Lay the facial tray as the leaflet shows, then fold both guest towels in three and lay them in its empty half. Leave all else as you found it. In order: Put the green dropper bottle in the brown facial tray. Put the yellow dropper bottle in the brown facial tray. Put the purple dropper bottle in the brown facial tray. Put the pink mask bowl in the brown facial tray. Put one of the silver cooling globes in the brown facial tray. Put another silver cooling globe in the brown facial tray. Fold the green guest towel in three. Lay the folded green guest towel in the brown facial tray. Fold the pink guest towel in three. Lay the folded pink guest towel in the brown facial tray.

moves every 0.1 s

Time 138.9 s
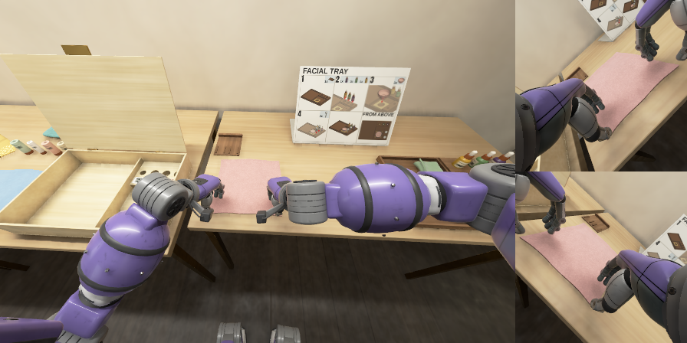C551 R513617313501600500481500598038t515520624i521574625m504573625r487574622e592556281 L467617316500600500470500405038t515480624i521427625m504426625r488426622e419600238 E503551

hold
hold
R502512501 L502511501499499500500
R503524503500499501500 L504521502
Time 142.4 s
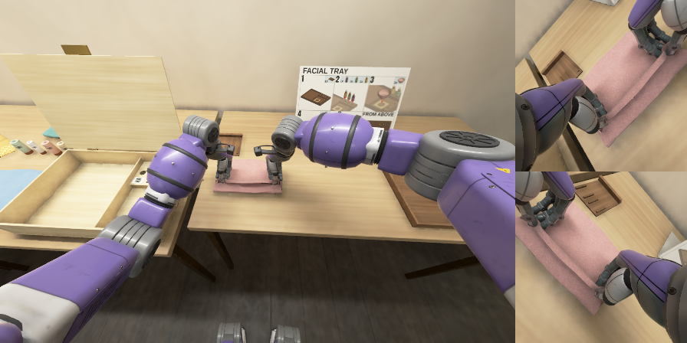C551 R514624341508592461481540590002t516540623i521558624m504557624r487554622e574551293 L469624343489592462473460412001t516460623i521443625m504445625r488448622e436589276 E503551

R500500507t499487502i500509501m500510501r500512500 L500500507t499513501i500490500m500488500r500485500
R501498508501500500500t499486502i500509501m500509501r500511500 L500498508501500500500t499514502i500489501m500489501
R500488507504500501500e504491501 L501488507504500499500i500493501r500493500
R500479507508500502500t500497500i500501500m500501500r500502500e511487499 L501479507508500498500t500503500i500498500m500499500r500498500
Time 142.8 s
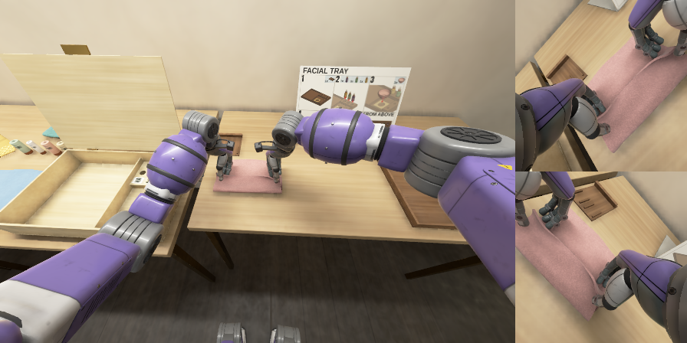C551 R515622344508593464481537591025t515527625i521567625m504567625r487567622e574549294 L469622346489593464473463411026t515473624i521433626m504433625r487433622e437588278 E503551

R502477517513500503500t500495500i500505500m500505500r500505500e512489498 L500477517512500496500t500506500i500495500m500495500r500494500
R503483529516500504500t500494500i500506500m500506500r500506500e508495498 L500483530515500495500t500506500i500494500m500494500r500494500
R503493539517500504500e501501499 L500493540517500495500
R502502543517500503500e494507501 L501501543517500495500
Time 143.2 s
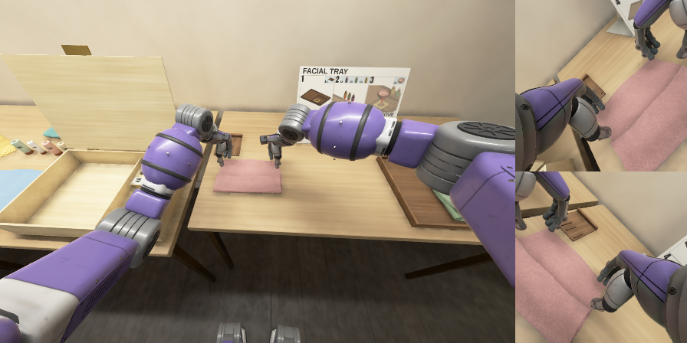C551 R516615359503599488480512597037t515521625i521573626m504573625r487573622e577547293 L470615361496599487471487405037t515479624i521427626m504427625r487427622e436587280 E503551

R501506535513500503500e492509501 L501504535513500496500
R501505526510500502500 L500504526510500497500
R500501514 L500502514
hold
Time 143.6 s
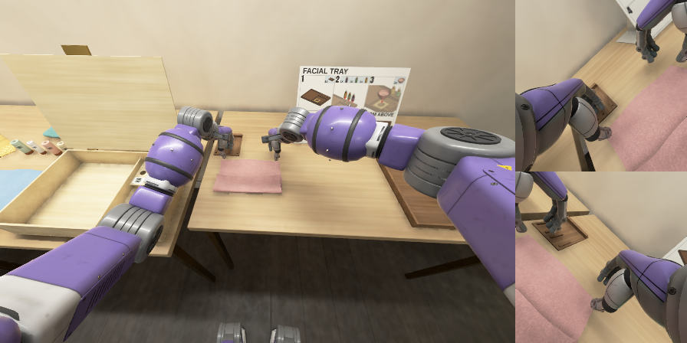C551 R516617369500600500480501598038t515521625i521573626m504573625r487573622e574550294 L470616371500600499470499404038t515480624i521427626m504427625r487426622e437586281 E503551

hold
hold
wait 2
R501501500
hold
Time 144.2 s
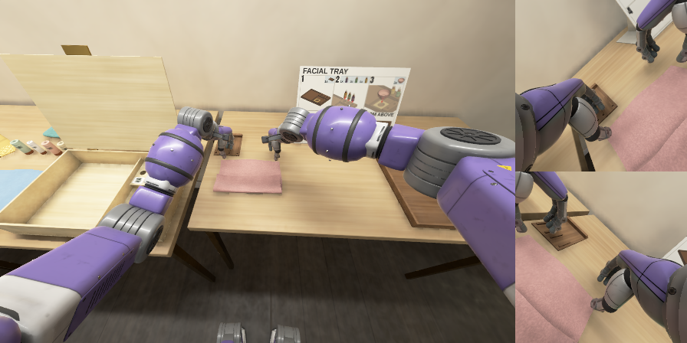C551 R516617369500600500480500598038t515521625i521573626m504573625r487573622e574550294 L470616371500600499470499404038t515480624i521427626m504427625r487426622e437586281 E503551

hold
hold
R500510497 L499512496501500500500
R500521494 L499524492
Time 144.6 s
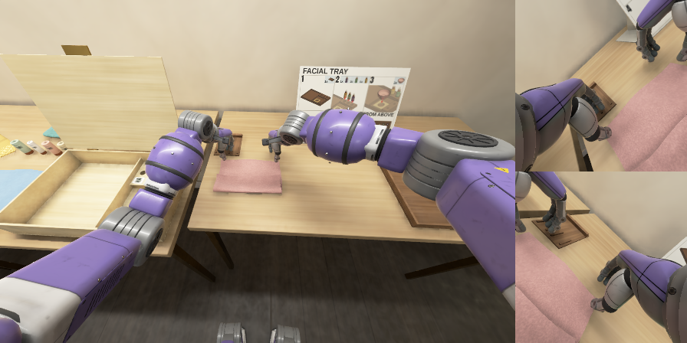C551 R516620368501600500480501598038t515521625i521573626m504573625r487573622e574551294 L470620370500600500470500404038t515480624i521427626m504427625r487426622e437587280 E503551

R500524495 L500526493
R500519497t500504500i500497500m500497500r500496500 L500521497t500497500i500503500m500503500r500503500
R500512496t500507500i500495500m500495500r500494500 L500513496t500494500i500506500m500505500r500505500
R500504494t500509500i500492500m500493500r500492500 L500504493t500492500i500508500m500507500r500507500
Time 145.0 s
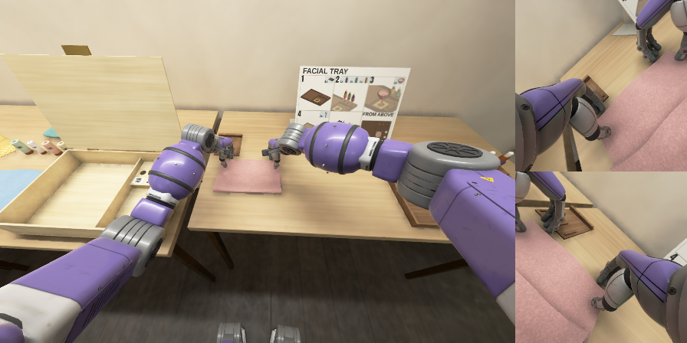C551 R516627366501600500480500598030t514525625i521569626m504569625r487569622e573555292 L470627368500600500470500404031t514476624i521431626m504430625r487430622e437590277 E503551

R500501492t501512500i500489500m500489500r500489500 L500503491t501488500i500511500m500511500r500511500
R499501492t501504499i500497499m500499500r500495500 L500503492t501491500i500506500m500510500r500505500
Rt502510497i500494498m500497499r500495499 Lt502497500i500506500m500505500r500506500
Rt502515495i500491497m500495498r500495499 Lt502499500i500502500r500504500
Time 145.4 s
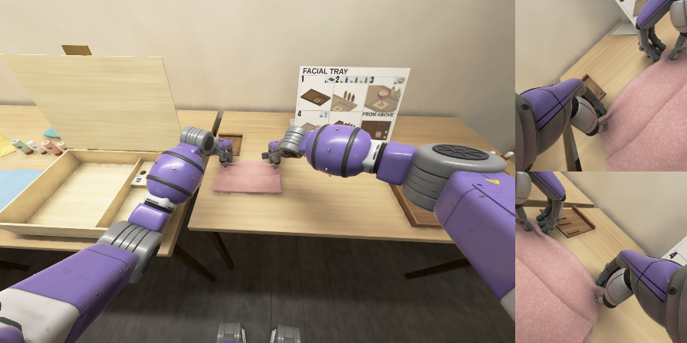C551 R516627364501600500480500598011t515536623i521561624m504564625r487560622e575556292 L470627366500600500470500404012t513466624i521440626m504440625r487439622e436591275 E503551

R500501500t502516495i500490497 Lt503495498i500506498m500502499r500508500
Rt501511497i500493498 L501503499t503489497i500508497m501504498
Lt503485495i500510497m501505498
hold
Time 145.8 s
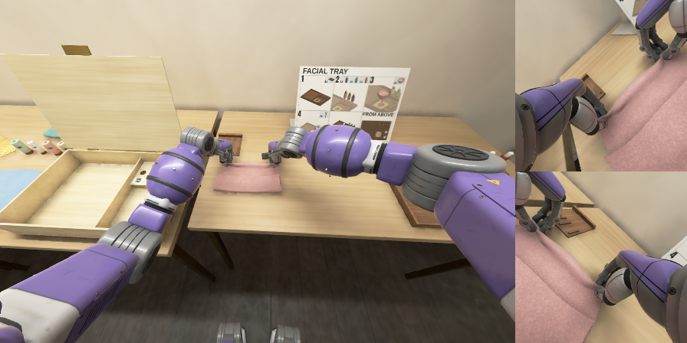C551 R516627363501600500480500598003t516542622i521559624m504560624r487557621e575556291 L470627365500600500470500404002t515461622i521444625m504443624r487446622e436591274 E503551

Ri499492498m500497500 Lr500501500
Rt500509497r500499501 Lt501489496i499507497m500503499
Lr500501500
Rt501510496i500491497m501497499r500498500 Li499508497m500504499
R500496498m501496499 L500497498
R500487493e509491500 L499488493r500501500
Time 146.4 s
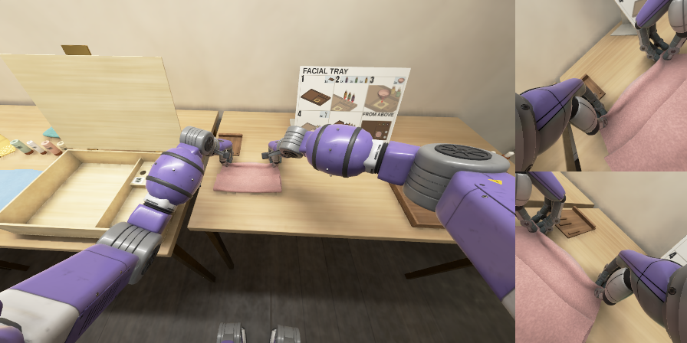C551 R516626363501600500480500598002t516541622i522558625m504558625r487555622e575555291 L470627365500600500470500404002t515460622i521444625m504444625r487447622e436591274 E503551

R500479487502500501500i499491497e515488498 L499480487502499500500
R500475482504500501500t500511496r500499500 L499475482504499499500
R499478477508500502500 L498478477508500498500
R499484473513499503500i499491497 L498484472512500496500
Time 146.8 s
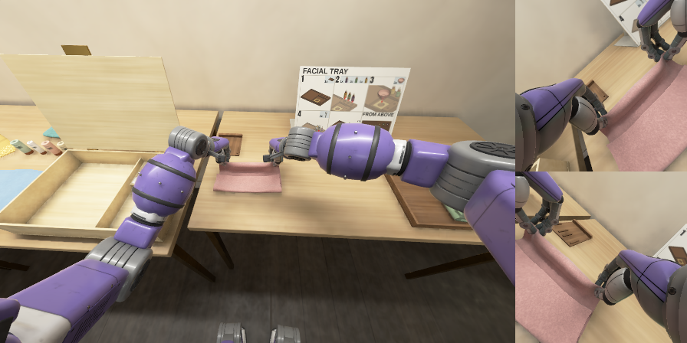C551 R515616354498600510480490597002t516541622i521558625m504558625r487554622e583552288 L469616356502600510471510405001t515460622i521444625m504444625r487447622e431594267 E503551

R500493470516499503500 L498493469516499495500
R500503470516500503500 L498503470516499495500
R499511472515500504500m500496498e513524479 L498510472514500496500
R499515475513500503500i499490497e509523481 L499514475512500497500
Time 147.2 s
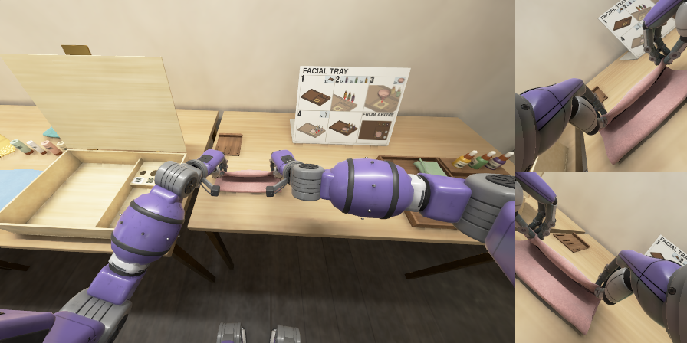C551 R515616344494595530480469593002t516542622i521559625m504558625r487554621e592560279 L469617346509595529473530409001t515460622i521443625m504444625r487448622e426601246 E503551

R499517480509500502500e505519484 L499515481509500498500
R500516486 L500515487505500498500
R500512491t500508497i500492497m500497498r500501500 L500511491t501492497i499507497m500502498r500499500
R500506493500500500500t500499499i500498498m500502499r500506500 L500506492t501501500i500500499m500497499r500493500
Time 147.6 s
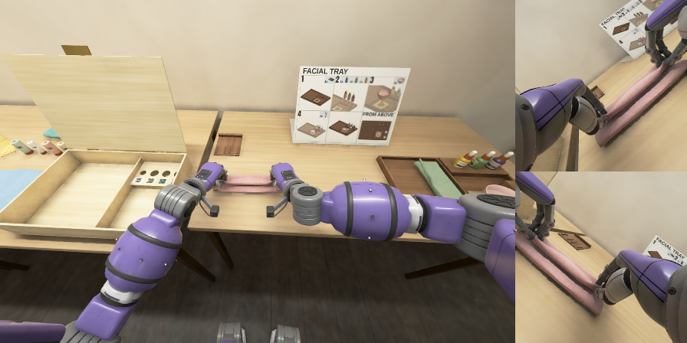C551 R515622338492592538481461590002t516542622i521559625m504558625r487554621e593566274 L469623339511592538474539412001t515459622i521443625m504443625r487447622e425603234 E503551

R500501493t499488502i500506500m500507500r500512500 L500501493t500511502i500492500m500491500r500489500
R500500492t499485502i500508500m500508500r500511500 L500500492t500514503i500490501m500490501r500487500
R499493493498497499500t499486502i500509501m500507501r500508500 L500492493498500501500t500513502i500491501
R499481494494493498500t500493500i500504500 L500481494494499502500t500506501i500496500
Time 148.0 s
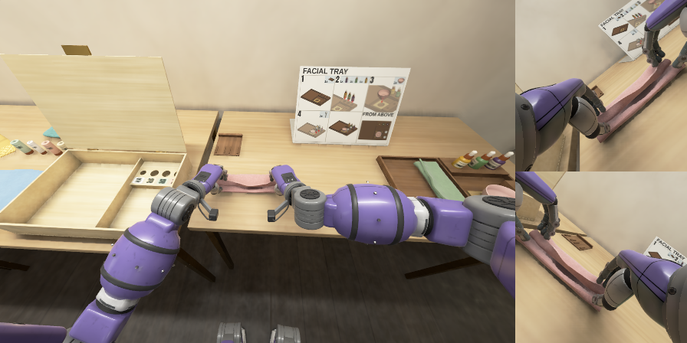C551 R515620334492593536478463590026t515527624i521567626m504567625r487567621e594566273 L469620336510593535474537411025t515473624i521433626m504433625r487433622e425603232 E503551

R500477495491491497500t500496500i500503500m500503500r500504500 L500478495490498503500t500504500i500497500m500497500r500496500
R500485495489490497500t500493500i500507500m500507500r500508500 L500485495489498503500t500508500i500493500m500492500r500492500
R500493496491492498500t500488500i500512500m500512500r500512500 L500493496492499502500t500513500i500487500m500487500r500489500
Rt500489500i500511500m500511500r500511500 L500498498496499501500i500489500r500489500
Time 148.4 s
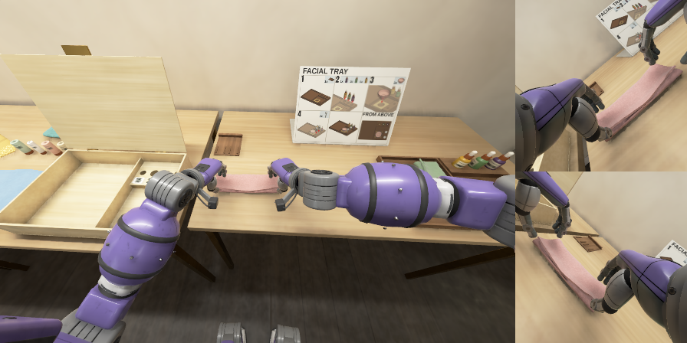C551 R515614332492597523466476591045t515517624i521577626m504577625r487577622e598557276 L468615333506597523475524406046t515483624i521423626m504422625r487423622e425603239 E503551

Lt500507500m500494500
hold
hold
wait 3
L500500501
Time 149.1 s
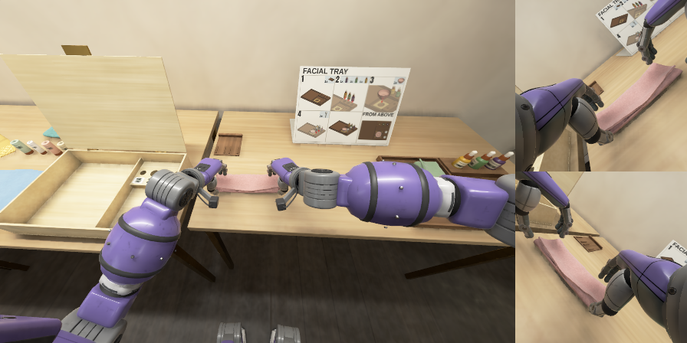C551 R515614332491597522466476591054t515513624i521581625m504581625r487582621e598556276 L468615333506597523476524406054t515488624i521419626m504419625r487419622e426603239 E503551

hold
hold
hold
R501513501500499499500e498502501 L500511499
R501526503500498499500e496508500 L500522499500499500500
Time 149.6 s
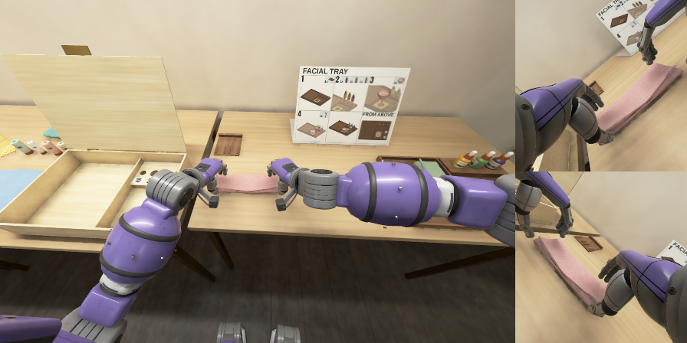C551 R515616332492597522465476591054t515513624i521581625m504581625r487582621e598556276 L468617333506597523476524406054t515488624i521419626m504419625r487419622e426603239 E503551

R501528502 L500526500
R501522501t500504500i500497500m500497500r500497500 L501522500t500496500i500503500m500503500r500503500
R501513503503500501500t500506500i500495500m500495500r500495500 L501513502503500499500t500494500i500505500m500505500r500505500
R501504505506500502500t500508500i500493500m500493500r500493500 L500504504506500499500t500492500i500507500m500507500r500507500
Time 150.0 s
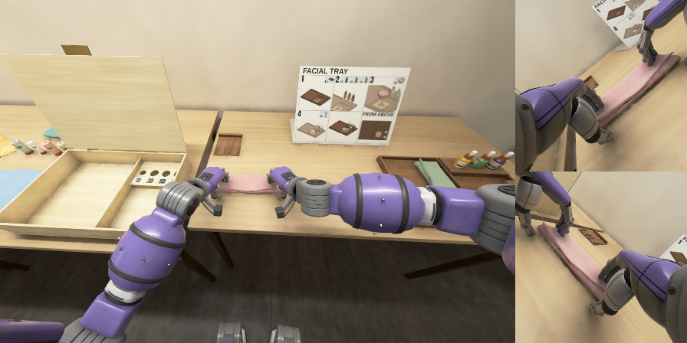C551 R515625333491597524464475590048t515515624i521578625m504578625r487579622e596561275 L469625334506597525477525406049t515485624i521422626m504422625r487421622e427604235 E503551

R502503506508500503500t500511500i500489500m500489500r500489500 L499503505508500498500t500488500i500511500m500511500r500511500
R501503506510500504500t500510500i500488500m500488500r500488500 L499504506510500497500t500489500i500513500m500512500r500512500
R502503506512500505500t500509500i500487500m500488500r500488500 L499504506512500497500t500490500i500513500m500512500r500513500
R502503505513500505500t500508501i500494500m500495500r500495500 L499503505514500497500t500491500i500506500m500505500r500506500
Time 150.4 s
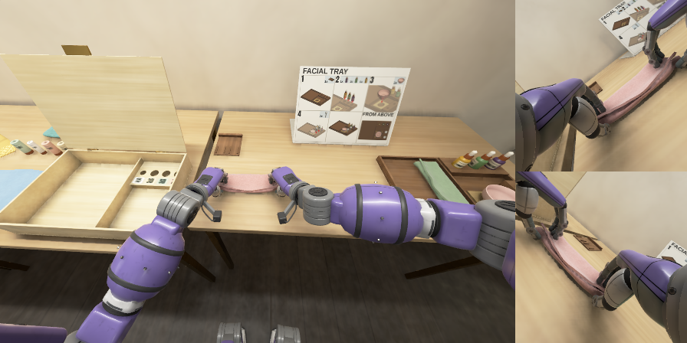C551 R515625336486592537465460585022t516528624i521565626m504565625r487565622e597567270 L469625336510592538478539411021t515471624i521436626m504435626r487435622e427604230 E503551

R501503502509500503500t499506501i500495500m500495500r500495500 L499503503509499498500t500498500i500505500m500505500r500505500
R500502501t499501501 Lt499498500
Rt500500499i500497499m500498499r500494500 L500501501501500500500i500503499m500502499r500505500
Rt500505498i500494498m500497499r500492500 Lt500495499i500505498m500502499r500506500
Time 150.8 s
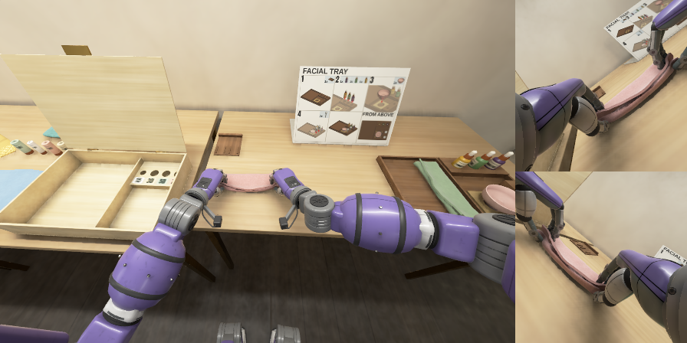C551 R515626337483588544466453582012t515534624i521560626m504561625r487560622e597570267 L469626337511588545479547414012t515467624i521440626m504439626r487441622e428604227 E503551

Rt500510497i500492498m500496499 Lt501490497i500507497m500504498
Rt500510497m500496499 Lt501490497i500507498
Ri499494498
Ri499494498
Lr500501499
Lt500493498
hold
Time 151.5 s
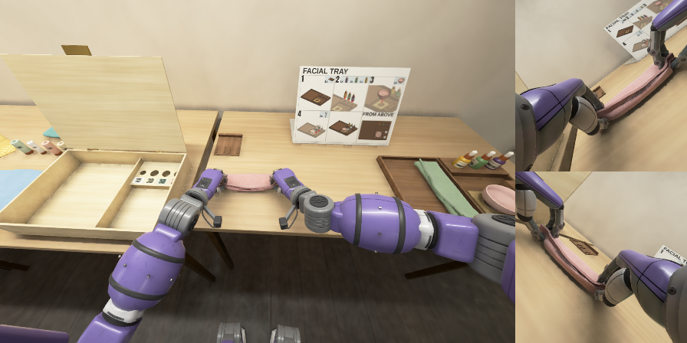C551 R515626337483588544466453582005t516538623i521558625m504558625r487553622e597570267 L469626337511588546479547414006t516463623i521442625m504441624r487446621e428604227 E503551

R501499500499500500500 L499500501
R500493502496500499500e501488510 L500493503496500501500r500501500
R499485505492500497500 L501485505491500502500i499507498
R499476508488500495500m500498499 L501476508487500503500
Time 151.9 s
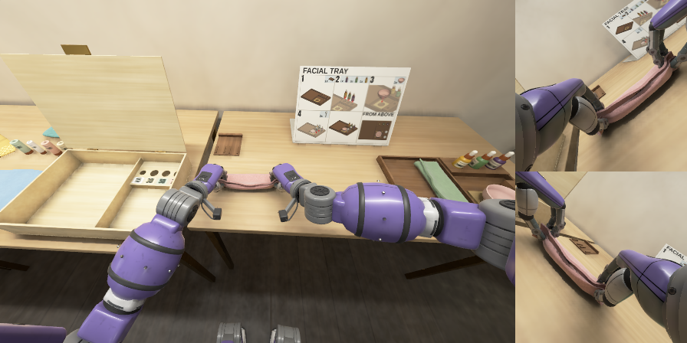C551 R515621338486592536465461585005t515538623i521557625m504558625r487553622e598565271 L469621338509592537478538410006t516463623i521443625m504442624r487447621e427604231 E503551

R499470508485500494500 L501470509485500504500t500492497
R498464509484500493500t501508498i500494498 L501464509483500504500m500502500
R498460509483501493500e491453526 L502460510483501504500
R498459506484503494500i500494498e489455522 L503458512484503504500
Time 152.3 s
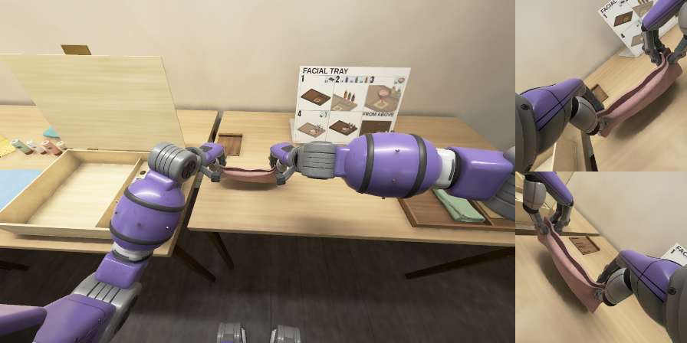C551 R515606341496599514464485592005t515537624i521557625m504558624r487553622e595548282 L470606342504599514475515404006t516464623i521444625m504443625r487447621e428600253 E503551

R499459503485506495500m500498499r500499500e488462517 L503459514485507504500r500501500
R501470495489512496500i499493498e491477511 L505470513489512503500m500502499
R502483488494515498500t501509497e493489507 L506482511494515502500
R501491487497514499500m500498500 L506490508497514501500
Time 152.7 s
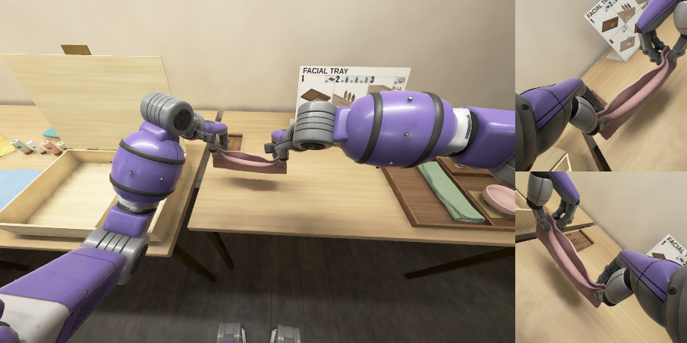C551 R516594337501600501480499598005t515537624i521556625m504557624r487552622e592537287 L472594347500600500458500409005t516464623i521444625m504443624r487448621e430590273 E503551

R501495491499510500500i500494498 L504495506499510500500m500501500
R501499495500505500500m500497500 L502499503500505500500
R500500498
Rt501510497r500499500
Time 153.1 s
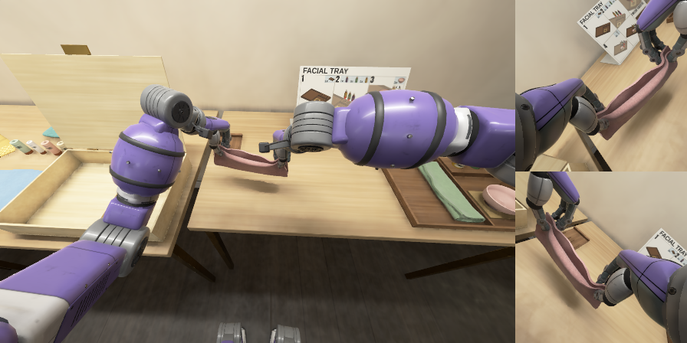C551 R516593336501600501487500599004t515537624i521556625m504557625r487552622e591536287 L472593348500600500452500412005t516464623i521444625m504443624r487448621e430588276 E503551

hold
Ri499493498
hold
hold
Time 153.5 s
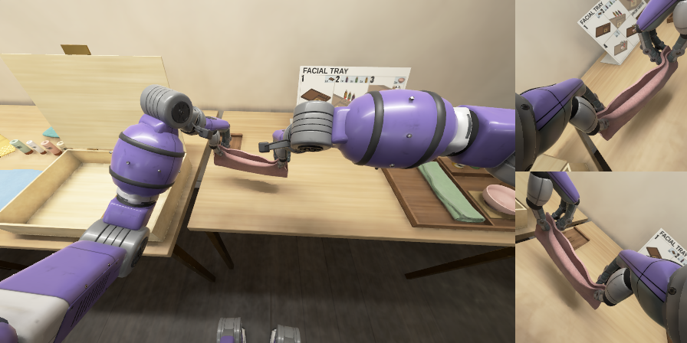C551 R516593336501600500487500599004t514537624i521555625m504556625r487551622e591536288 L472593348500600500452500412005t516464623i521444625m504443624r487448621e430588276 E503551

Rt502511497m501497499r500499500
hold
B501499497
Ri500493498 B504496489
B509491478
Rt502512496 B514486466
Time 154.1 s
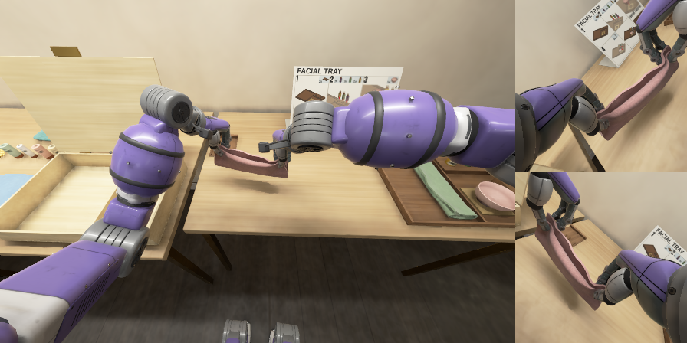C550 R516593336501600501487499599004t515537624i521555626m504556625r487550622e591536288 L473593348500600500452500412005t516464623i521444625m504443624r487448621e431589276 E503551

Ri499492497r500499500 B517482455
B521479445
B523476437
Rt502512496 B526472430
